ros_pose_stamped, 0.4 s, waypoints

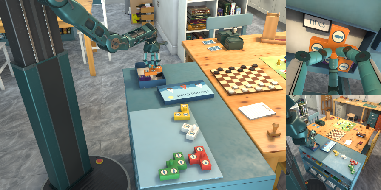R 104 550 94, 0 0 -100, 50 -87 0, 9, tips 0 -12 152, 12 7 152, -11 6 151. Base. Camera 972 -587 773, -55 65 -52, 78 62 -5
pose: {position: {x: 0.1043, y: 0.5502, z: 0.0943}, orientation: {x: -0.966, y: -0.258, z: -0.002, w: 0.001}}
gripper: {position: 0.0089}
thumb: {thumb_x: 0.0000, thumb_y: -0.0123, thumb_z: 0.1516}
index: {index_x: 0.0118, index_y: 0.0068, index_z: 0.1519}
middle: {middle_x: -0.0107, middle_y: 0.0062, middle_z: 0.1514}
base: {forward: 0.0000, left: 0.0000, turn_left: 0.000}

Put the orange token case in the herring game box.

pose: {position: {x: 0.1040, y: 0.5512, z: 0.0918}, orientation: {x: -0.966, y: -0.259, z: -0.001, w: 0.002}}
gripper: {position: 0.0194}
thumb: {thumb_x: 0.0010, thumb_y: 0.0117, thumb_z: 0.1365}
index: {index_x: -0.0192, index_y: -0.0122, index_z: 0.1259}
middle: {middle_x: 0.0183, middle_y: -0.0088, middle_z: 0.1284}
base: {forward: -0.0001, left: 0.0000, turn_left: 0.000}
